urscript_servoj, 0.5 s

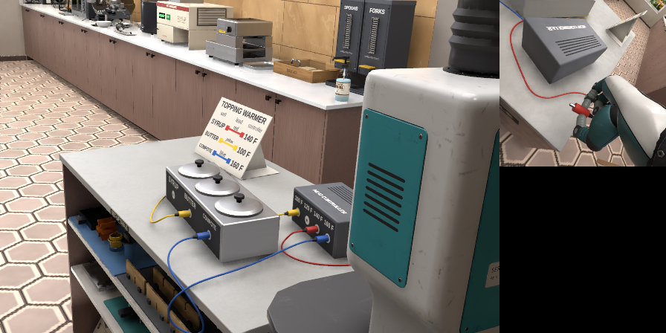R joints 16 54 88 72 -71 -24, 480 -474 94, -3 7 -100, 92 39 0, 3, tips 18 33 106, 18 58 108, 6 45 63, -10 43 56, -22 42 51. Torso joints 387. Base. Camera -401 428 600, 85 -41 -33, -42 -91 5
servoj([0.2712, 0.9339, 1.5372, 1.2530, -1.2398, -0.4208])
rq_move(246)
set_thumb([0.018, 0.033, 0.106])
set_index([0.018, 0.058, 0.108])
set_middle([0.006, 0.045, 0.063])
set_ring([-0.010, 0.043, 0.056])
set_little([-0.022, 0.042, 0.051])
set_torso([0.387])
set_base([0.000, 0.000, 0.0000])

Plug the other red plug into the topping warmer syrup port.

servoj([0.2383, 0.9445, 1.6424, 1.1356, -1.2042, -0.1683])
rq_move(254)
set_thumb([0.018, 0.037, 0.104])
set_index([0.019, 0.052, 0.105])
set_little([-0.021, 0.042, 0.051])
set_base([0.000, 0.000, 0.0002])
